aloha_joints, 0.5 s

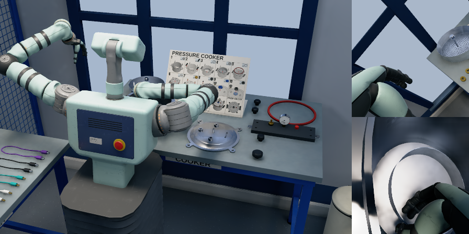R joints 86 32 -73 120 112 -115 148, 329 11 881, -51 5 -86, 86 -8 -51, 17, tips 13 24 104, 20 54 105, 6 54 105. L joints 94 107 -59 113 122 -88 60, 467 376 1141, 0 0 -100, -100 0 0, 81, tips 13 9 104, 20 -85 105, 5 -87 105. Torso joints 205. Base. Camera -1162 -621 1924, 81 26 -52, 29 -96 -1
[1.647, 1.872, -1.025, 1.978, 2.125, -1.536, 1.039, 1.00, 0.013, 0.009, 0.104, 0.020, -0.085, 0.105, 0.005, -0.087, 0.105, 1.498, 0.558, -1.280, 2.101, 1.961, -2.003, 2.586, 0.21, 0.013, 0.024, 0.104, 0.020, 0.054, 0.105, 0.006, 0.054, 0.105, 0.205, 0.000, 0.000, 0.000]

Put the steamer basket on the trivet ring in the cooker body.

[1.637, 1.612, -1.054, 1.898, 1.961, -1.526, 1.151, 0.52, 0.013, -0.012, 0.105, 0.020, -0.067, 0.105, 0.005, -0.067, 0.105, 1.655, 0.606, -1.227, 2.126, 2.104, -2.048, 2.630, 0.21, 0.013, 0.024, 0.104, 0.020, 0.054, 0.105, 0.005, 0.054, 0.105, 0.204, 0.000, 0.000, 0.000]
